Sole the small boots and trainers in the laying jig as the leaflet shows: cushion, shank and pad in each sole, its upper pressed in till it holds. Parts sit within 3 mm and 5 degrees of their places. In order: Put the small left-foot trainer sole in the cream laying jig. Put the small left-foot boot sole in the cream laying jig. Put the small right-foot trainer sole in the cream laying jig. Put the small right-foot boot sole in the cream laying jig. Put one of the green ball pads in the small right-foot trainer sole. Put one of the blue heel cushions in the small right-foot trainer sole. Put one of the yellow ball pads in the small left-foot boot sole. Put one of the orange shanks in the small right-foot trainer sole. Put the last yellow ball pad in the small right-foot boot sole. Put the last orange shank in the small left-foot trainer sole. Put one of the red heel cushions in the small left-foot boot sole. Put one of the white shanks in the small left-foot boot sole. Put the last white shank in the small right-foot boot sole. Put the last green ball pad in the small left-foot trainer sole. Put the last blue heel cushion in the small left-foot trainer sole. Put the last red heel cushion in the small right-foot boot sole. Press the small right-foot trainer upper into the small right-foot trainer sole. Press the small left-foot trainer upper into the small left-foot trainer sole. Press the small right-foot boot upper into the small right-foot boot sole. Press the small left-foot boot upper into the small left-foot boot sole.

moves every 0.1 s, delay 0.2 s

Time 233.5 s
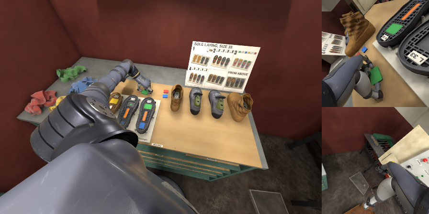C554 R641573220500600500594500534096t515488623i521606624m504606625r487607622l472604602e604551136 L472662397500600500406500535028t516483607i516423608m506457574r490460566l479461560e434597335 E545553

L499489500t500496499i500503499m500500498r500500498l500499498
L499486501m500500497r500500497l501500497
L500484501i501505499m500500497r500500497l501500497
L500484500t501496499m500500497r500500497l501500498
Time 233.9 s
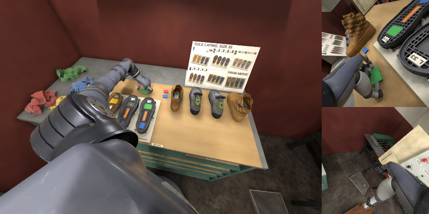C554 R641572221500600500594500534096t515488623i521606624m504606625r487607622l472604602e604551136 L472659397500600500406500535026t516482607i516424608m506457573r490460566l479461559e432596335 E545553

L500489500m500500497r500500497l500500498
L500495500m500500497r500500497l500500498
hold
Lt500496499m500500497r500499498l500499498
